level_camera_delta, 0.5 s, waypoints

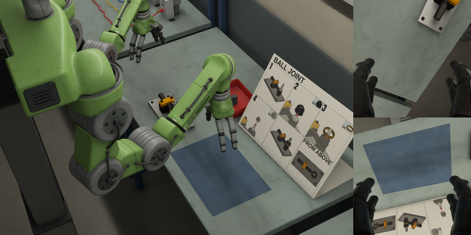R 55 1079 1119, 0 100 0, -26 0 97, 126, tips 18 -74 147, 18 74 146, -18 74 146, -18 -74 146. L -203 1079 1611, 0 100 0, -64 0 -77, 126, tips 18 74 146, 18 -74 146, -18 -74 147, -18 74 147. Base. Camera 1260, -5 67 74, 100 8 0

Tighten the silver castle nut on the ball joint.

R508500489500499500500t500500500i500500500m500500500r500500500 L500500500500500500500t500500500i500500500m500501500r500500500 B500500500
